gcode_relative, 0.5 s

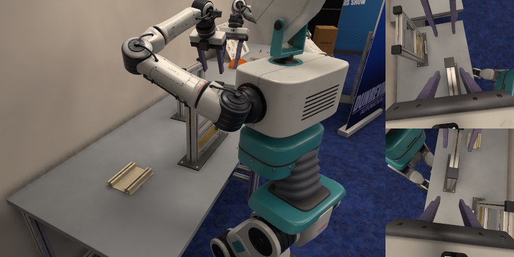R 480 -158 321, -15 32 -93, 90 43 0, 60. L 407 -4 351, 19 -38 -91, -90 -43 -1, 62. Base. Camera -417 710 682, 70 -52 -49, -60 -80 -1

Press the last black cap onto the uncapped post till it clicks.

M2
